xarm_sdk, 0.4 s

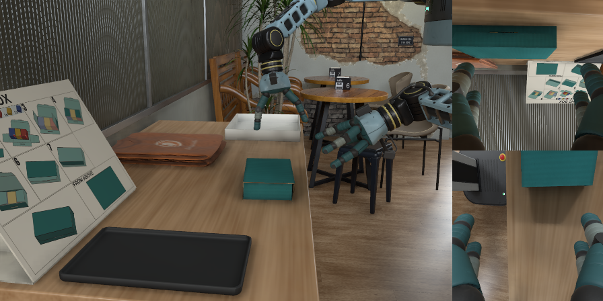R 453 -133 133, -18 17 -97, 98 5 -18, 112, tips 19 -66 131, 19 66 131, -19 66 131, -19 -66 131. L 340 61 109, 86 5 -50, -6 100 0, 112, tips 19 65 131, 19 -66 131, -19 -66 131, -19 66 131. Base. Camera 430 1025 354, 14 -96 -25, -99 -15 -1
right.set_servo_cartesian([452.9, -133.2, 133.2, -169.6, -9.9, 90.9])
right.set_gripper_position(850)
right.move_thumb(18.9, -66.0, 131.0)
right.move_index(18.6, 66.0, 131.0)
right.move_middle(-18.6, 65.8, 131.1)
right.move_ring(-18.6, -66.0, 131.1)
left.set_servo_cartesian([340.4, 60.8, 109.4, -179.6, 59.9, -176.2])
left.set_gripper_position(850)
left.move_thumb(18.9, 65.4, 130.9)
left.move_index(18.6, -65.8, 131.0)
left.move_middle(-18.6, -66.2, 131.0)
left.move_ring(-18.6, 65.7, 130.9)
base.move(0.0, 0.0, 0.0)

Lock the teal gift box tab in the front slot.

finish()
